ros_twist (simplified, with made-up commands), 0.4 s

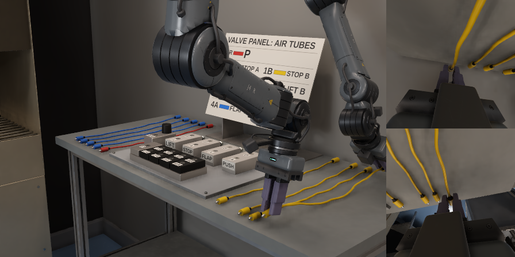R 134 -5 40, -15 -19 -97, 76 -65 1, 14. L 421 336 40, 46 55 -70, -77 64 0, 14. Base. Camera 172 -983 472, -20 95 -25, 98 21 -1

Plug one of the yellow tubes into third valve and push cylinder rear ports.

right_twist: {linear: {x: -0.020, y: -0.034, z: 0.099}, angular: {x: 0.44, y: -0.36, z: 0.02}}
right_gripper: {position: 0.000}
left_twist: {linear: {x: -0.049, y: -0.048, z: 0.091}, angular: {x: -0.51, y: 0.39, z: 0.23}}
left_gripper: {position: 0.000}
cmd_vel: {linear: {x: 0.000, y: 0.000}, angular: {z: 0.000}}
